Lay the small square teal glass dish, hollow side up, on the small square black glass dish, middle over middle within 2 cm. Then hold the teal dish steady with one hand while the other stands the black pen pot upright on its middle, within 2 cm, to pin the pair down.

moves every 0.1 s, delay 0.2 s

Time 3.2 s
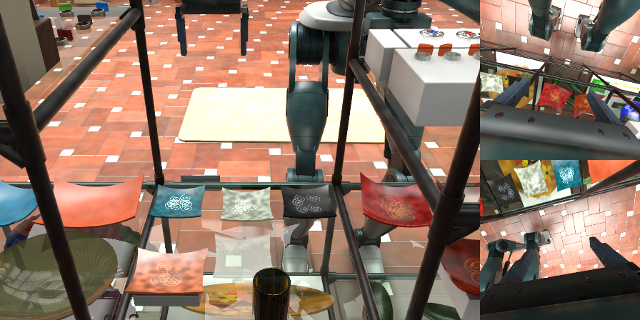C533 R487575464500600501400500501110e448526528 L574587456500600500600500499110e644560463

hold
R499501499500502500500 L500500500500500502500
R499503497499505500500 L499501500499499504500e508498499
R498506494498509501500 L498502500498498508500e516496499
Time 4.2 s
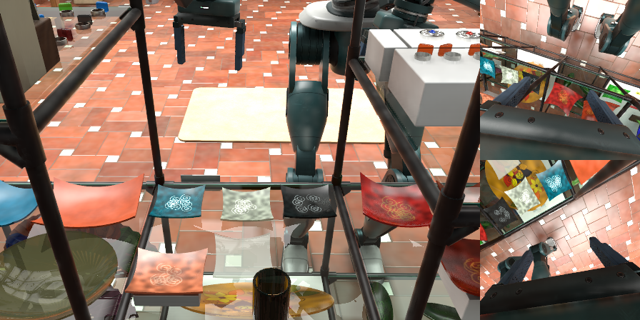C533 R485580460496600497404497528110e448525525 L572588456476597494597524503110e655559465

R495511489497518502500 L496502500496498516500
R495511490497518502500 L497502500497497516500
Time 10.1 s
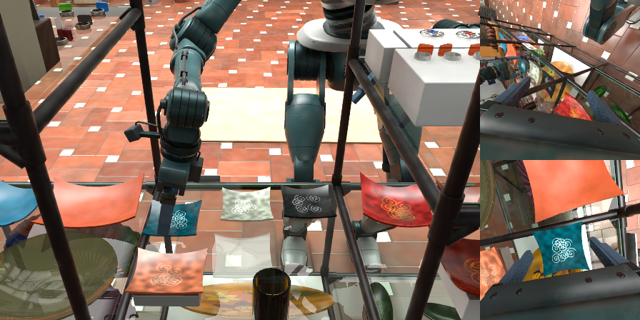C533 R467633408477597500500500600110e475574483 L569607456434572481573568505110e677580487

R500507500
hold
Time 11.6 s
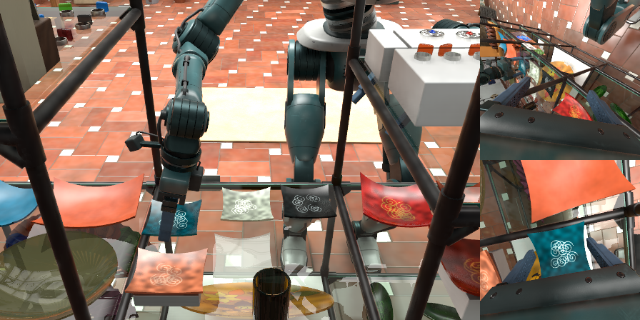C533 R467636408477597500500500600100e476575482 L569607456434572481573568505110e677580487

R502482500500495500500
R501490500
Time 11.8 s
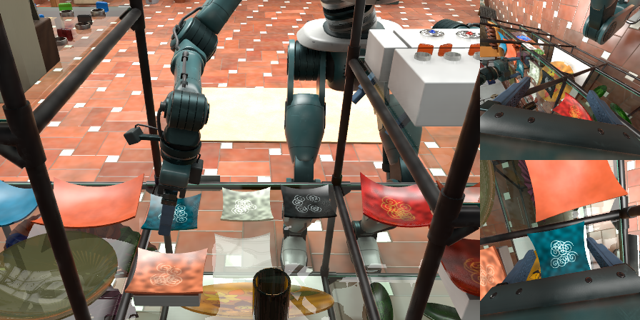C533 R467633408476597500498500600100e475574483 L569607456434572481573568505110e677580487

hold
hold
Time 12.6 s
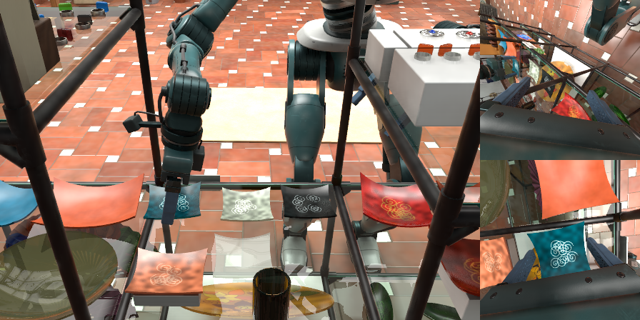C533 R468626408477597497489500599100e473573484 L569608455433572481572569509110e677581487

R523486503500481499500 L496507494509491506500
R526490504500480500500 L496506494508491505500
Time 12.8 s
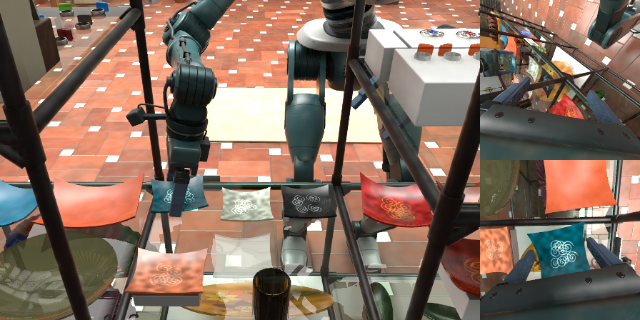C533 R470623408477597496481500598100e471571485 L568609454432571481570570516110e675582489

R528493504500480500500 L496505494508491505500
R530495505500481500500 L497505495508492505500
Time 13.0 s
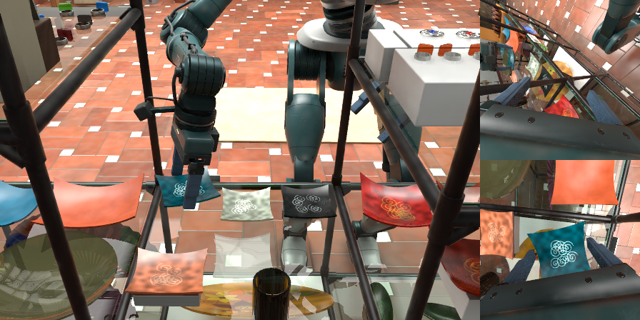C533 R474620409479597492468500595100e469571486 L567610453431569481565572525110e675583490

R531496505500481499500 L497505495507492505500
R533499505500481499500 L497505496507492504500
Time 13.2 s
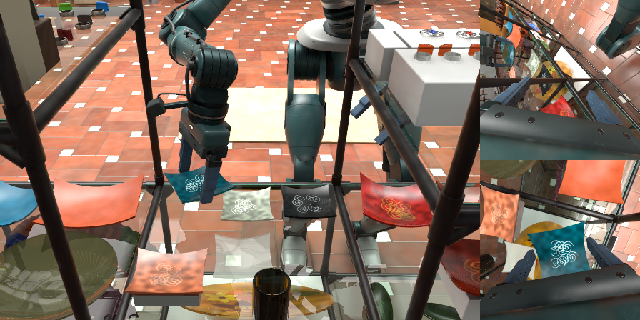C533 R480618410480597489455501589100e469571487 L566611452429568480560572534110e673584492

R535500505500481500500 L497505495507492504500
R536501506500481500500 L498505495507492505500
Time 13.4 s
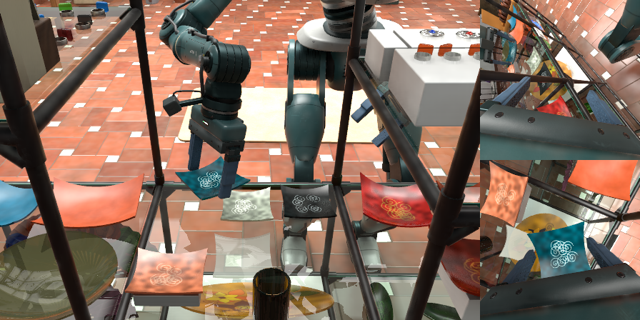C533 R488617411482597486440501580100e469571488 L565613450428566480554572543110e673585493

R538502506500480500500 L498505495507492505500
R539504507500481500500 L498505496508492505500
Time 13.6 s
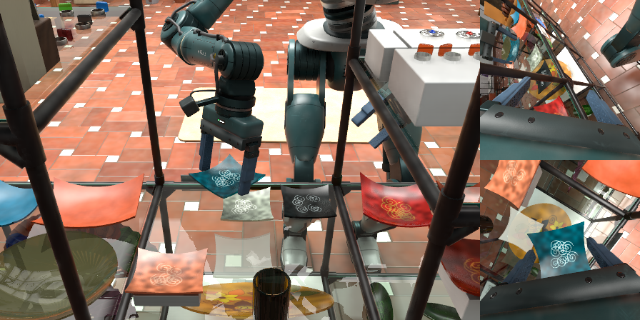C533 R495617412485597484430501571100e470572488 L565614449427565479550571550110e671586495

R540505507499481500500 L498504495508492505500
R541507507499481500500 L498505495508491505500
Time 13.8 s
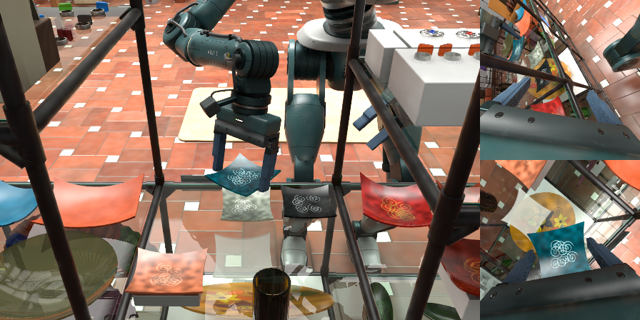C533 R503617413487597482420501560100e471573487 L564615448426564478544570556110e671587496

R541509507500481500500 L498505495509490505500
R540510507500481500500e511505492 L498506495510489506500
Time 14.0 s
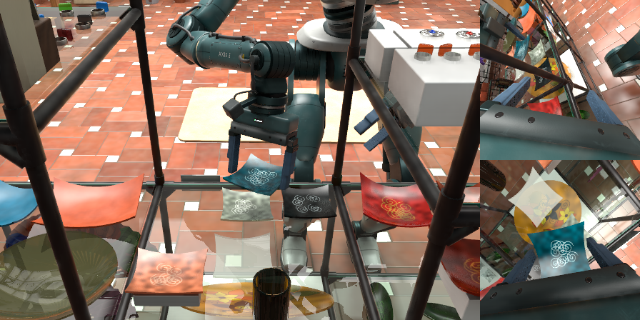C533 R509618415489597480414501552100e473574487 L564616448425563478540569561110e670588498

R537513507500481501500 L499506494510488506500
R531516506500483500500 L499505495510488507500
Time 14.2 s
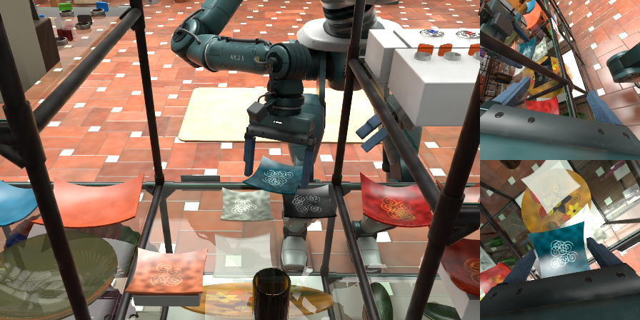C533 R520620416493597478407501536100e476576486 L563617446424561476531565569110e668589500

R523518505500486500500 L499505495510489506500
R512515503500491500500 L500505496508492505500
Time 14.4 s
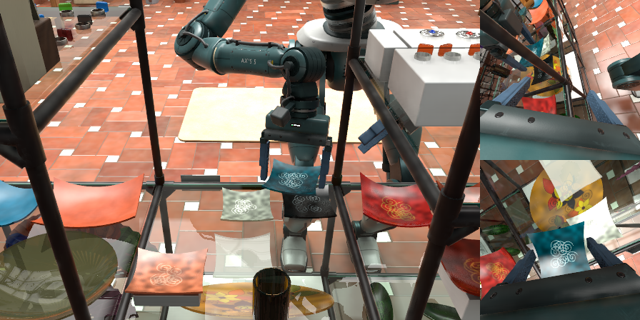C533 R527623418495597477403500523100e478577484 L563618445424559475522561576110e667591502

R505511501500495500500 L499502497505495503500
L500501499503497501500
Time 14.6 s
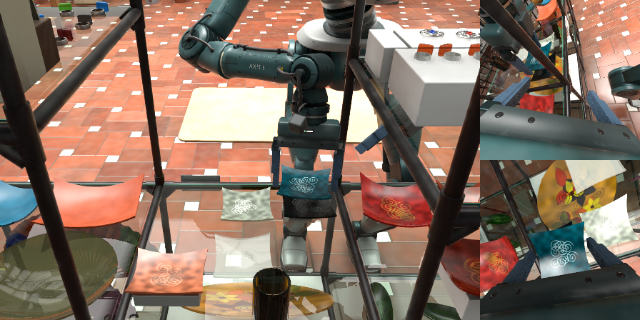C533 R532627419497597477401500512100e480578484 L563619444423558473513556582110e665592505

hold
hold
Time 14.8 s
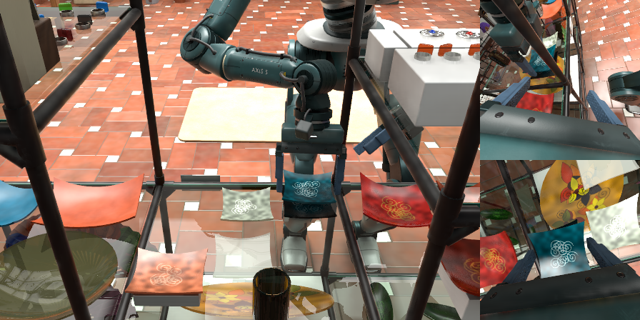C533 R534629419498597477400500508100e481579484 L563620443423557472508553585110e664592506

R500500500 L500500500
hold
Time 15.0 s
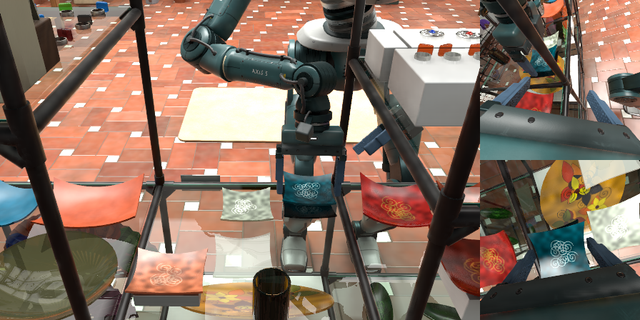C533 R534630419498597477400500508100e481579484 L563620443423557472507551585110e664592506

R500502499
R500504498
R500505497
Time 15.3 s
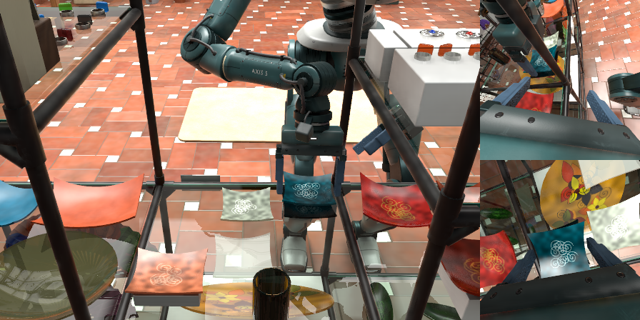C533 R534630419498597477400500508100e481579484 L563620443423557472507552585110e664592506

R500504497500500501500
R500504497
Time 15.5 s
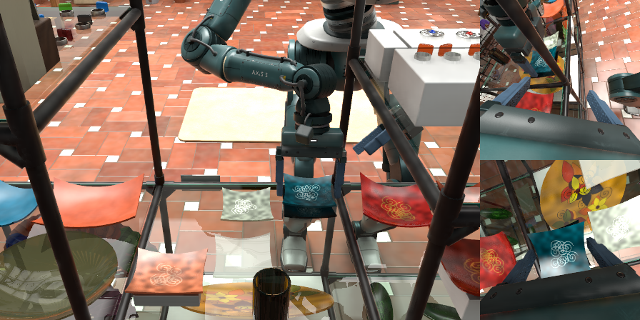C533 R534631419499597477400500508100e481579484 L563620443423557472507552585110e664592506

R500505499
R500505500
